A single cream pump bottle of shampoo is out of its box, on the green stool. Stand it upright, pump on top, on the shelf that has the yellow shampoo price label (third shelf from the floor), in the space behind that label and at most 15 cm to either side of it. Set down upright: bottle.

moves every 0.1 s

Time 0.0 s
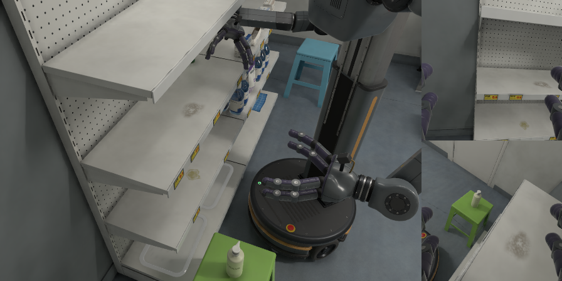C543 R522673560493550414407465488151t522413676i522587676m478587676r478413676e631657618 L547655395413507550549492587151t522588676i522412676m478412676r478588676e669574403

hold
R500503500 L500502500
R500509500e500509500 L500509500e500509500
R500516500e500518500 L500517500e500517500
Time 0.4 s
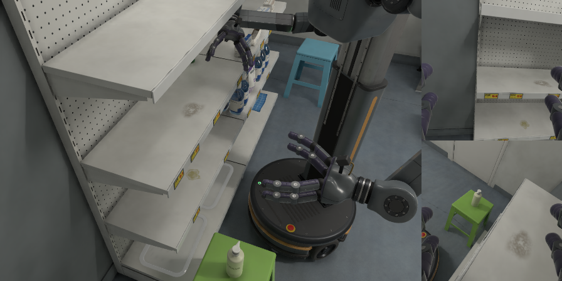C543 R522676560493550414407465488151t522413676i522587676m478587676r478413676e632659617 L547658395413507550549492587151t522588676i522412676m478412676r478588676e669576403

R500522500e500522500 L500523500e500523500
R499526500e501521500 L500525500e500525500
R500525500e500521500 L500524501e500524500
R500521500e500521500 L500521500e500521500
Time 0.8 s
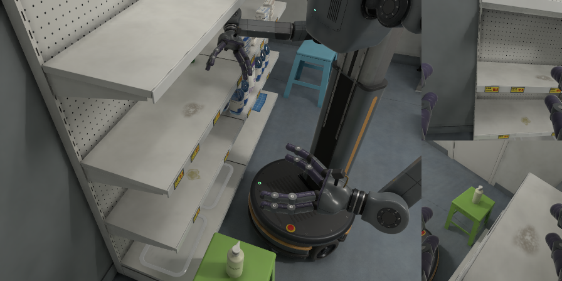C543 R522687560493550414407465488151t522413676i522587676m478587676r478413676e632668617 L547668395413507550549492587151t522588676i522412676m478412676r478588676e669587403

R500520501e500521500 L500520500e500520500
R500518501e500521500 L500518500e500518500
R500512500e499519500 L500512500e501513501
hold
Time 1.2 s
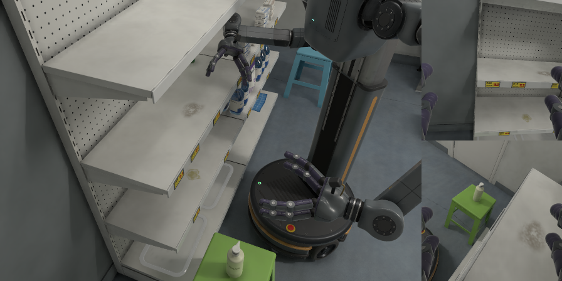C543 R522694560492550414407465488151t522413676i522587676m478587676r478413676e631677617 L547675395413507550549492587151t522588676i522412676m478412676r478588676e669594403

hold
L500500501
hold
hold
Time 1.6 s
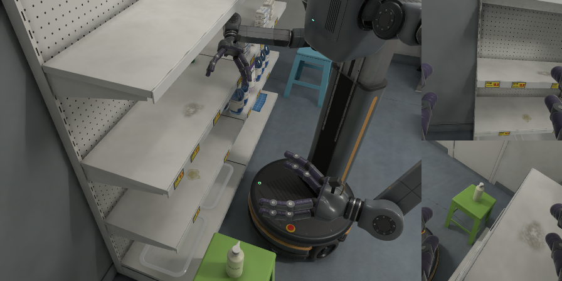C543 R522693560492550414407465488151t522413676i522587676m478587676r478413676e631678617 L547675395413507550549492587151t522588676i522412676m478412676r478588676e669595403

L497507503500500499500t500494500i500506500m500506500r500494500
L493516506500500497500t500488500i500512500m500512500r500488500
L487527511499499495500t500489500i500512500m500512500r500488500
L483537516499499493500t500491500i500511500m500511500r500489500
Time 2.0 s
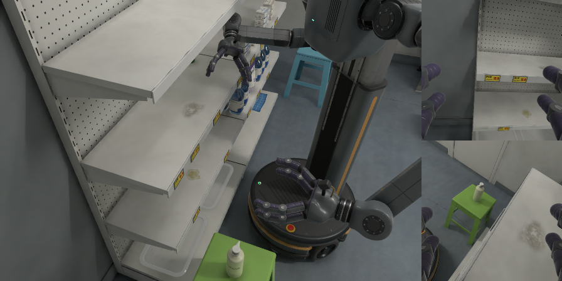C543 R522693560492550414407465488151t522413676i522587676m478587676r478413676e631677617 L543684399414512549548490587132t522576676i522425676m478425676r478575676e668600403

L481543519498498492500t500494500i500511500m500511500r500489500
L481544518498497491500t500495500i500511500m500511500r500489500
L482545519498497491500t500495500i500511500m500511500r500489500
L482545519497496491500t500493500i500504500m500504500r500496500
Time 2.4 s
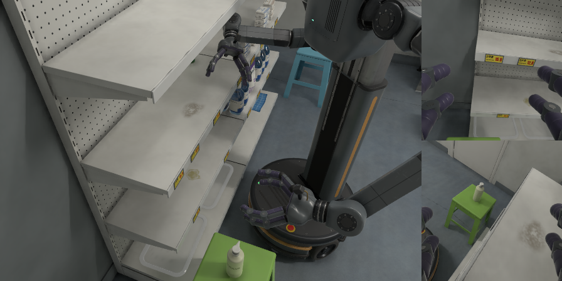C543 R522693560493550414407465488151t522413676i522587676m478587676r478413676e631678617 L535702406414522546544487589114t522570676i522436676m478436676r478564676e666614403

L482545518497494490500t500492500i500504500m500504500r500496500
L483546517497493490500t500491500i500504500m500504500r500496500
L485547517496493490500t500501500i500506500m500506500r500494500
L486547515496491490500t500490500i500522499m500522499r500478499
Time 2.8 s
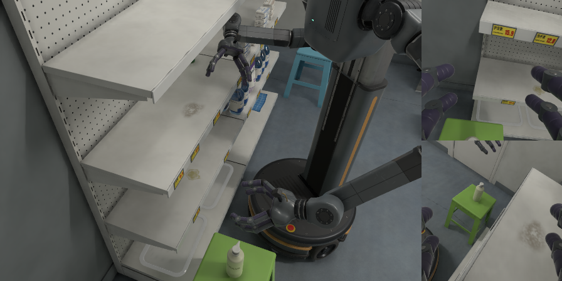C543 R522693560492550414407465488151t522413676i522587676m478587676r478413676e631678617 L527726414415538536533485593101t522562676i522442676m478442676r478558676e663628405

L487547513496489489500t500498500i500501500m500501500r500499500
L490548512496487489500i500500499m500500499r500501500
L494545510496487489500t500502500i500490500m500490500r500510500
L498542507496487489500
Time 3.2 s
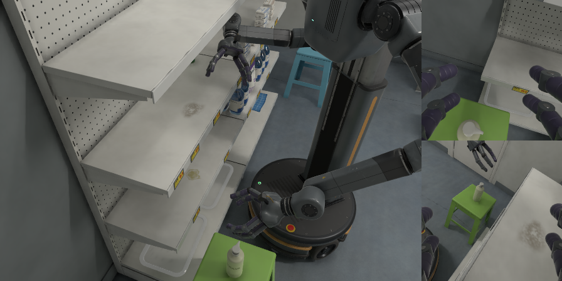C543 R522693560493550414407465488151t522413676i522587676m478587676r478413676e631678617 L522746419417552518513487598095t522559676i522444676m478444676r478556676e662644412

L501537503496486490500
L507537500497485490500e518554554
L511535498497484489500e513549557
L513533498496484489500e509544560
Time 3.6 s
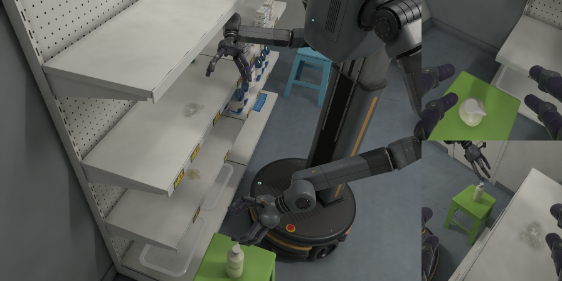C543 R522693560493550414407465488151t522413676i522587676m478587676r478413676e631678618 L526763419424565499490490599097t522559676i522442676m478442676r478558676e668665432

L517532498496484490500e505538561
L520530498497484490500
L521526498498485491500
L519521499498487492500e497521551
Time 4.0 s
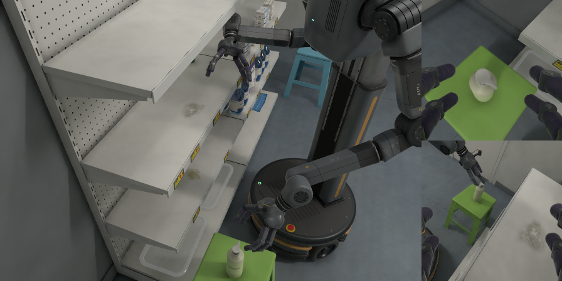C543 R522693560493550414407465488151t522413676i522587676m478587676r478413676e631677617 L535775417436575482468496595097t522559676i522442676m478442676r478558676e669678455

L516516499498490494500e496515540
L511510499498494496500
L506505499499497498500
hold
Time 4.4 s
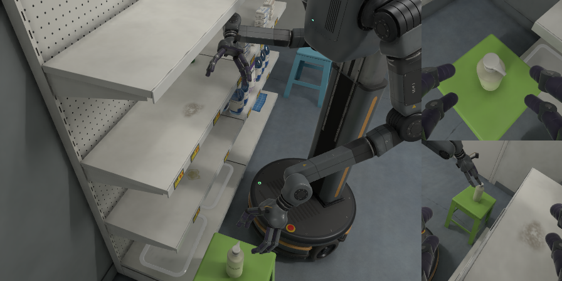C543 R522693560493550414407465488151t522413676i522587676m478587676r478413676e631677617 L539780417442578476461499592097t522559676i522442676m478442676r478558676e668682466

hold
hold
L496506499t500494500i500505500m500505500r500495500
L493514498
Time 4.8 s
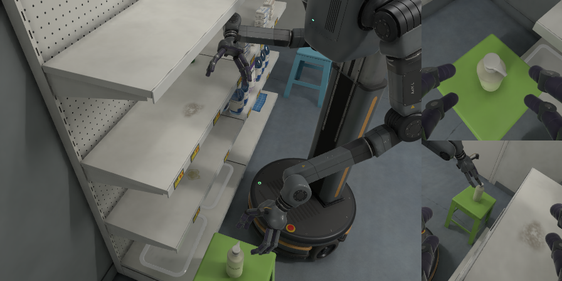C543 R522693560492550414407465488151t522413676i522587676m478587676r478413676e631677617 L538781417442578476461499592092t522556676i522444676m478444676r478556676e667683467

L488527495i500505500m500505500r500495500
L484537493499500500500t500497500i500505500m500505500r500495500
L482541492t500496500i500505500m500505500r500495500
L482542492i500505500m500505500r500495500
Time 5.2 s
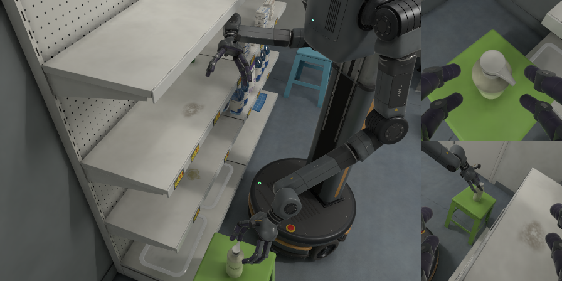C543 R522693560492550414407465488151t522413676i522587676m478587676r478413676e631678617 L531798413442578475461500592081t522551676i522450676m478450676r478550676e652687469

L484536493t500496500i500505500m500505500r500495500
L487529495t500495500i500505500m500505500r500495500
L491520497t500495500i500505500m500505500r500495500
L495511498t500495500i500505500m500505500r500495500
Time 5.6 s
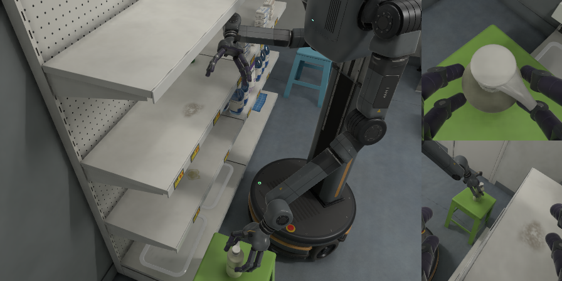C543 R522693560492550414407465488151t522413676i522587676m478587676r478413676e631677617 L526809411442577475461500592070t522545676i522456676m478456676r478544676e635688469

L498505499500499499500t500495500i500505500m500505500r500495500
L500501499t500495500i500505500m500505500r500495500
Lt500494500i500505500m500505500r500495500
Lt500494500i500505500m500505500r500495500
